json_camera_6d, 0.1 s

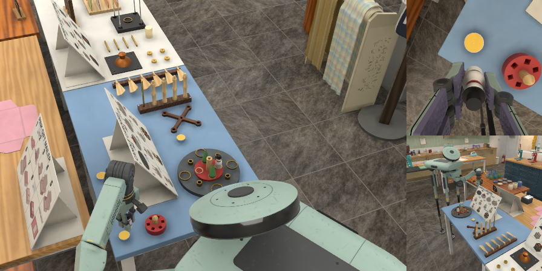R -250 285 1575, -3 71 70, 57 -57 60, 24. Base. Camera 1430, 2 -72 -70
{"arm": {"position": [-0.250, 0.285, 1.575], "rotation": [-0.824, -0.413, 0.388, 0.566, -0.569, 0.597], "gripper": 0.024}, "base": [0.000, 0.000, 0.000]}

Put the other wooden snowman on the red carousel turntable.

{"arm": {"position": [-0.215, 0.279, 1.580], "rotation": [-0.866, -0.361, 0.345, 0.499, -0.600, 0.626], "gripper": 0.019}, "base": [0.000, 0.000, 0.000]}
